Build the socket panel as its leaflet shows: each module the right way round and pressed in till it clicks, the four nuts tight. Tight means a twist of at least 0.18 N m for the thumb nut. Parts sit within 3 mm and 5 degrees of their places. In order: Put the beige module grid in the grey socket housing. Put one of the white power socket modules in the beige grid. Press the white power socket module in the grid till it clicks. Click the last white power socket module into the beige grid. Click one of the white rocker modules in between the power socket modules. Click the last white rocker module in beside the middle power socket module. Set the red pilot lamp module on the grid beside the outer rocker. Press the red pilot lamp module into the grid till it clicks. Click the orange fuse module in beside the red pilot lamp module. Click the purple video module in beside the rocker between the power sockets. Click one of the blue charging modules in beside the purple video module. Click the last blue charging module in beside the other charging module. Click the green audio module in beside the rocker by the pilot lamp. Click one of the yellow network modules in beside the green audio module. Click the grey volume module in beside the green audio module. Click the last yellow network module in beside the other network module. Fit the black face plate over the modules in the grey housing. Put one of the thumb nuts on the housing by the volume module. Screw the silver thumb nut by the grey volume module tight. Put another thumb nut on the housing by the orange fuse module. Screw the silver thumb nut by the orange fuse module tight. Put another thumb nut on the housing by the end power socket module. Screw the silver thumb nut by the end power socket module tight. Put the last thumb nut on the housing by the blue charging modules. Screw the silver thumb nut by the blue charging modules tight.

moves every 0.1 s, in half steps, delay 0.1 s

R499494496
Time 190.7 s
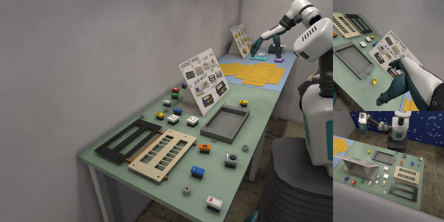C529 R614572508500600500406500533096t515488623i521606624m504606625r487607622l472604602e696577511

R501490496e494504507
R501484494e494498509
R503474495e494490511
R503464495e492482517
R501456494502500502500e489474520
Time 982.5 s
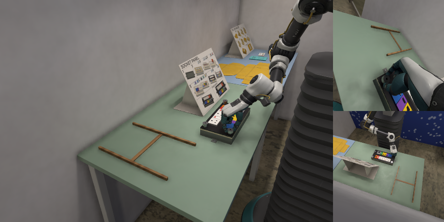C529 R561634444498600499400498497009t513529624i517562625m507544570r490542563l478541557e634570508

Rt503498500i499503500
Rt502496500i499504500
Rt499497500i501503500
Rt493499500i507501500
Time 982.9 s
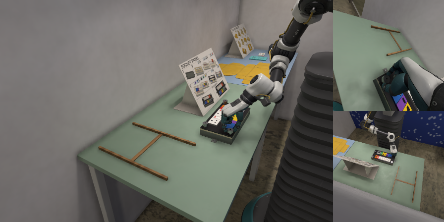C529 R561634444498600499400498497015t516525625i515566626m507544570r490542563l478541557e634570508

Rt486504500i512497500
Rt485507500i514493500
Rt491509499i509492499
Rt501511499i500490498
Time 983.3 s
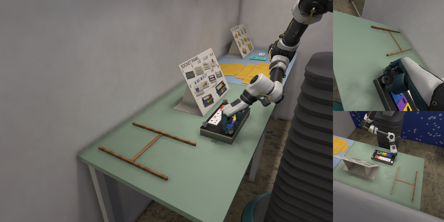C529 R561634444498600499400498497009t501529625i529562626m507544570r490542563l478541557e634570508

Rt509514498i493487496
Rt512514498i492485495
Rt513509499i494488496
Rt513508499i494488496
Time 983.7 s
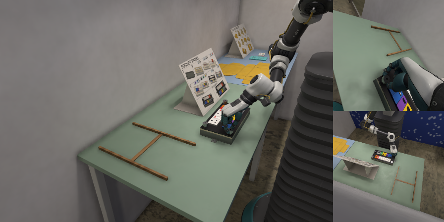C529 R561634444498600499400498497001t502536624i528558625m507544570r490542563l478541557e634570508

Rt513509498i493488495
Rt513510497
Rt513512496i494487494
Rt512513495i494486494
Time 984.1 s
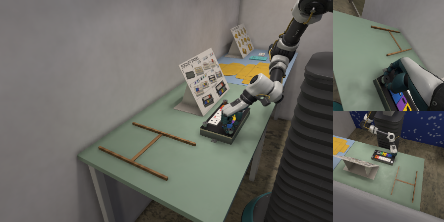C529 R561634444498600499400498497006t507532625i524560626m507544570r490542563l478541557e634570508

Rt512514495
Rt510516495
Ri500485495
Rt502498500i498502500
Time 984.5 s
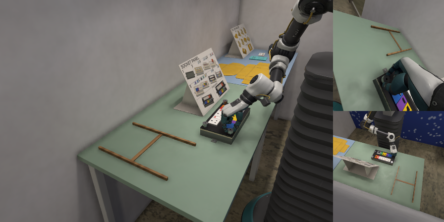C529 R561634444498600499400498497009t515529625i517562626m507544570r490542563l478541557e634570508

Rt501495500i498505500
Rt500495500
Rt495497500i505502500
Rt488502500i511499500
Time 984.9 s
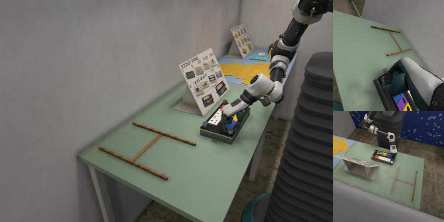C529 R561634444498600499400498497015t516525625i515566626m507544570r490542563l478541557e634570508

Rt484506500i514495500
Rt488508499i511493499
Rt497510499i504491499
Rt506512499i496488497
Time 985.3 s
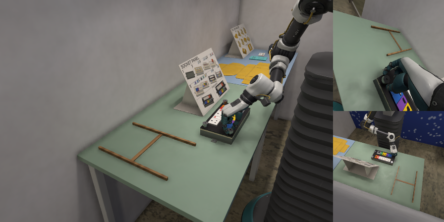C529 R561634444499600499400498497007t500531624i530561625m507544570r490542563l478541557e634570508

Rt511514498i492485495
Rt513509499i493489496
hold
Rt513509498i494489496
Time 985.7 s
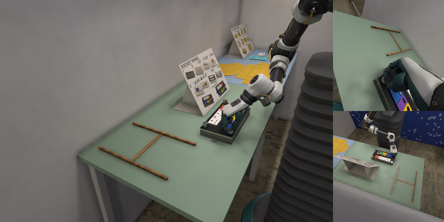C529 R561634444498600499400498497001t503535624i527558625m507544570r490542563l478541557e634570508

Rt513510497i494489495
Rt513511496
Rt513513495i495487494
Ri495486494
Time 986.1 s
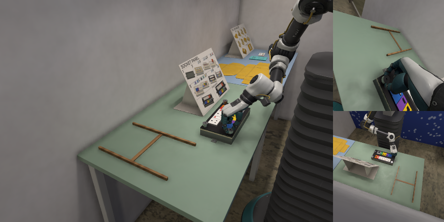C529 R561634444498600499400498497007t508531624i523561625m507544570r490542563l478541557e634570508

Rt511515495
R501498496t510517495i498485495
Rt504500500i498501500
Rt503497500i498504500
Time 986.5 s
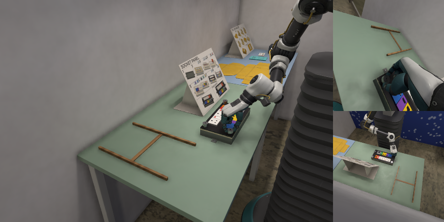C529 R561634444498600499400498497010t514528625i516562625m507544570r490542563l478541557e634570508

Rt502496500i498505500
Rt498497500i502503500
Rt491500500i509500500
Rt485504500i513496500
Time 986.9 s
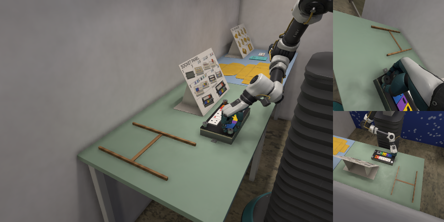C529 R561634444498600499400498497016t515524625i516567625m507544570r490542563l478541557e634570508

Rt485508500i513493500
Rt493509499i507492499
Rt503512499i499489498
Rt511514498i493486496
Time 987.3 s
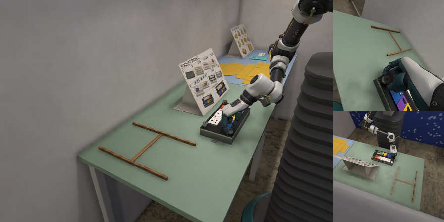C529 R561634444498600499400498497004t500533624i530559625m507544570r490542563l478541557e634570508

Rt511514498i492486495
Rt513509499i494489496
Rt513509498i494489495
Rt514510497i494489495
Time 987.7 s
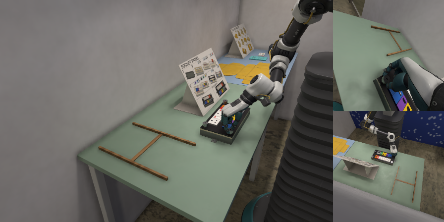C529 R561634444498600499400498497001t503534625i528557625m507544570r490542563l478541557e634570508

Ri493489495
Rt514512496i493488495
Rt514514495i494487494
Ri496486495
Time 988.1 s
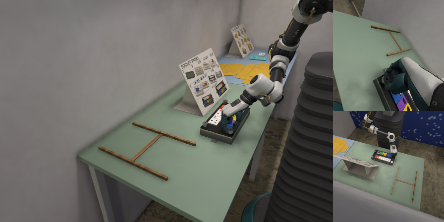C529 R561634444498600499400498497008t508530625i521561626m507544570r490542563l478541557e634570508

Rt511517495i498485495
hold
Rt504499500i498502500
Rt502496500i499505500
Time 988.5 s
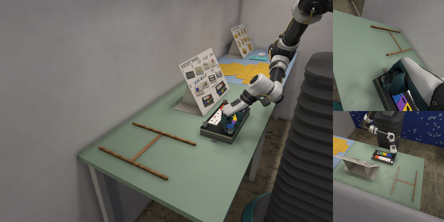C529 R561634444498600499400498497010t515528625i516563626m507544570r490542563l478541557e634570508

Rt500496499
R501498496t494499499i506502499
Rt488503500i512498500
Rt484507500i514494500
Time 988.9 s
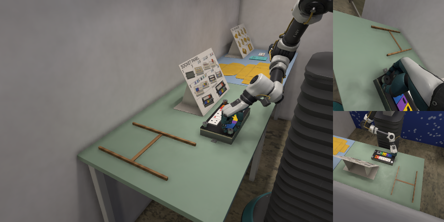C529 R561634444498600499400498497015t512525624i519567625m507544570r490542563l478541557e634570508

R500498498t490508500i510492500
Rt499510499i502490498
Rt508513499i495487497
Rt512514498i492485495
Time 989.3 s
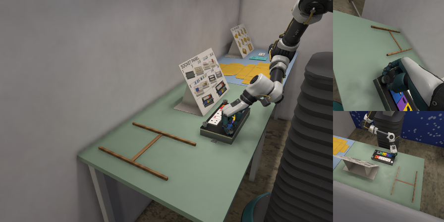C529 R561634444498600499400498497002t501534624i530558625m507544570r490542563l478541557e634570508

Rt513509499i493488496
hold
Rt513509498i493488495
Rt513510497i493488494
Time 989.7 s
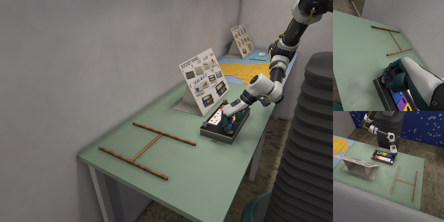C529 R561634444498600499400498497003t505534625i528558626m507544570r490542563l478541557e634570508

Ri493488494
Rt512513495i494487494
Rt511514495i494486494
Rt510515495i496485495
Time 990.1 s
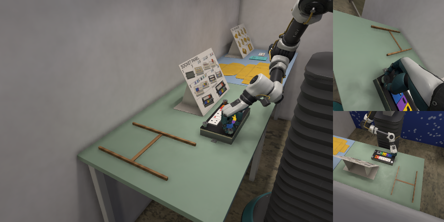C529 R561634444499600499400498497007t511531624i521562626m507544570r490542563l478541557e634570508

Rt508516495
Rt502499500i499501500
Rt501495500i499504500
Rt500495500i499504500
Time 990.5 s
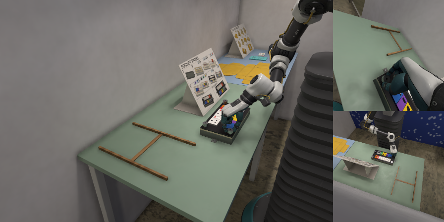C529 R561634444498600499400498497010t516529625i515564626m507544570r490542563l478541557e634570508

Rt496497500i503503500
Rt489500500i510500500
Rt485505500i514495500
Rt486507500i513493500
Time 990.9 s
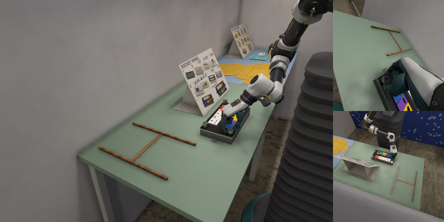C529 R561634444498600499400498497015t509525625i522566626m507544570r490542563l478541557e634570508

Rt495509499i505491499
Rt505512499i497488497
Rt511515498i492485495
Rt513509499i493488496
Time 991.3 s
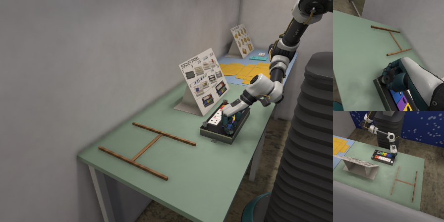C529 R561634444498600499400498497001t502535624i529557625m507544570r490542563l478541557e634570508

Ri494489496
Rt513509498i494489495
Ri494489495
Rt512511496i493488494
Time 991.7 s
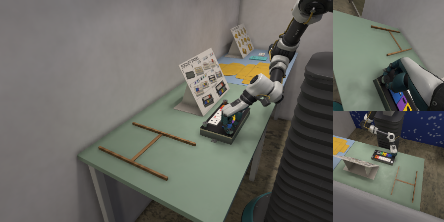C529 R561634444498600499400498497003t505533625i526559625m507544570r490542563l478541557e634570508

Rt513512495
Rt513514495i495487494
Ri496486495
Rt510516495
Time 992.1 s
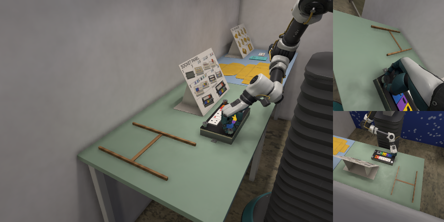C529 R561634444499600499400498497009t511529624i520562625m507544570r490542563l478541557e634570508

Rt505500500i497501500
Rt502498500i498503500
Rt502496500i499504500
Rt499497500i501503500
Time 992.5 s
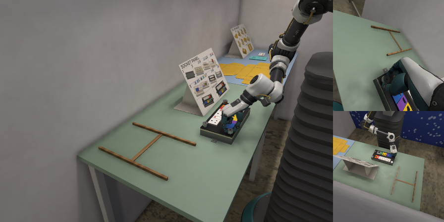C529 R561634444498600499400498497013t516527625i515565625m507544570r490542563l478541557e634570508

Rt492499500i507501500
Rt486503500i513497500
Rt485507499i514493499
Rt491509499i508492499
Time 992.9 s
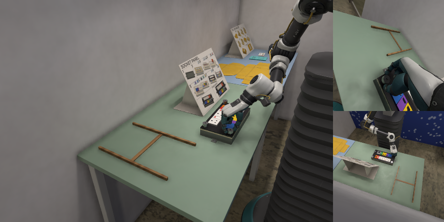C529 R561634444498600499400498497013t506526625i525565626m507544570r490542563l478541557e634570508

Rt501511499i500490498
Rt509514499i494487497
Rt511514498i492485495
Rt512509499i493489496
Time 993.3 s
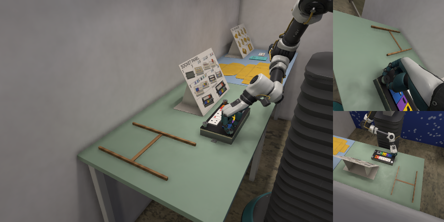C529 R561634444498600499400498497001t502535624i529557625m507544570r490542563l478541557e634570508

Rt513509499
Rt513509498i494489495
Rt514511497i494488495
Rt514512496i494488495
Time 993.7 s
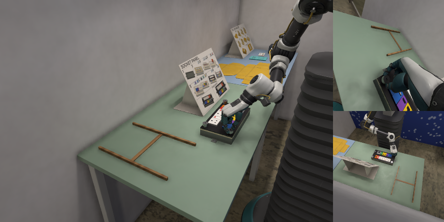C529 R561634444498600499400498497004t504533625i526559625m507544570r490542563l478541557e634570508

Rt514513495i494487494
Rt513515495i495486494
hold
Rt509517495i499485495
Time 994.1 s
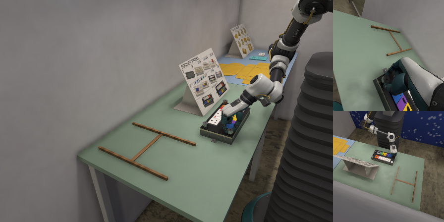C529 R561634444498600499400498497009t512529625i518562625m507544570r490542563l478541557e634570508

Rt503499500i498502500
Rt503496499i499505500
Rt501496500
Rt496498500i505502500
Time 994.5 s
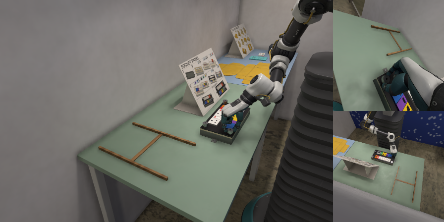C529 R561634444498600499400498497014t516526624i515566625m507544570r490542563l478541557e634570508

Rt488502500i510498500
Rt485506500i514494500
Rt488508500i511492500
Rt497509500i504491499
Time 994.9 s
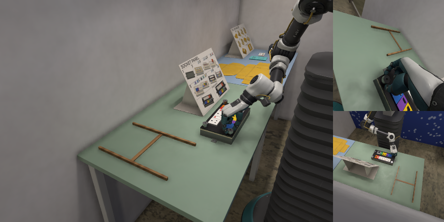C529 R561634444498600499400498497011t503528625i528563626m507544570r490542563l478541557e634570508

Rt506513499i496488497
Rt511515498i492485495
Rt513509499i492488496
hold
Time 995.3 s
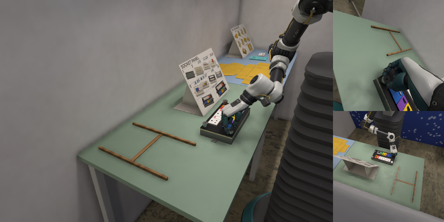C529 R561634444498600499400498497001t502535625i529558625m507544570r490542563l478541557e634570508

Rt513509498
Rt512511497i494487495
Rt512512496i494487494
Rt512513495i494487494
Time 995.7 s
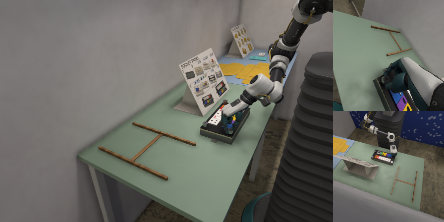C529 R561634444498600499400498497006t507531625i524560626m507544570r490542563l478541557e634570508

Rt511515495i495486494
Rt510516494
R501498496
Rt503500500i498501500
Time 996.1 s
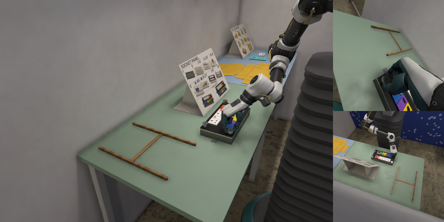C529 R561634444498600499400498497009t515529625i517562626m507544570r490542563l478541557e634570508

Rt501497500i498504500
Rt501496500i498505500
Rt498497499i502503499
Rt491500500i508500500
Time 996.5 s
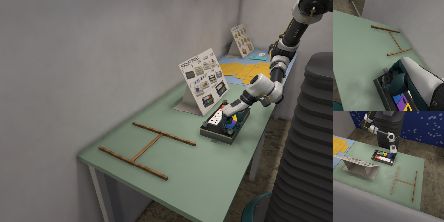C529 R561634444498600499400498497015t516526625i515566626m507544570r490542563l478541557e634570508

Rt485504500i513496500
Rt485507500i513493500
Rt493509499i507492499
Rt503511499i499489498
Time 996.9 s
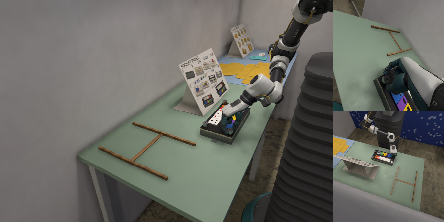C529 R561634444498600499400498497009t500529625i529562625m507544570r490542563l478541557e634570508

Rt510514498i493486496
Rt511513498i492486495
Rt513509499i494489496
hold
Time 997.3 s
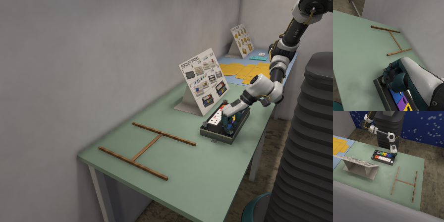C529 R561634444498600499400498497001t502535624i527557625m507544570r490542563l478541557e634570508

Rt513509498i494489495
Rt513511497
Rt513512496i493488494
Rt513513495i494487494
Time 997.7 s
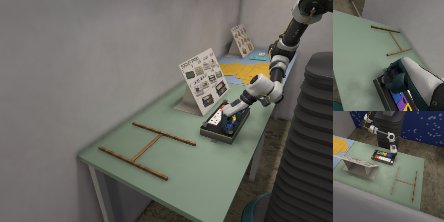C529 R561634444498600499400498497006t507532625i524560625m507544570r490542563l478541557e634570508

Rt512515495
Rt510514495i498487496
hold
Rt503497500i498504501
